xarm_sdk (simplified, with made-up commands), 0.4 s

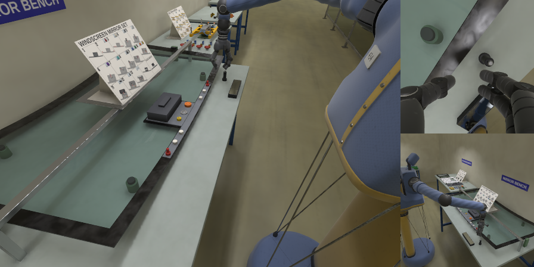R 620 -887 124, 1 0 -100, -86 -51 -1, 42, tips 0 -33 176, 15 32 178, -15 31 178. Base. Camera 444 540 701, 17 -76 -63, -98 -22 0
arm.set_servo_cartesian([619.9, -887.2, 123.5, -179.6, -0.3, -59.6])
arm.set_gripper_position(234)
arm.move_thumb(0.0, -33.0, 176.2)
arm.move_index(15.2, 31.5, 178.0)
arm.move_middle(-15.2, 31.4, 177.9)
base.move(0.0, 0.0, 0.0)

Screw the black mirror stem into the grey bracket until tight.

arm.set_servo_cartesian([595.6, -936.4, 110.0, -179.7, -0.7, -56.3])
arm.set_gripper_position(233)
arm.move_thumb(0.0, -33.2, 175.9)
arm.move_index(15.2, 31.6, 177.3)
base.move(-0.1, 0.0, 0.0)
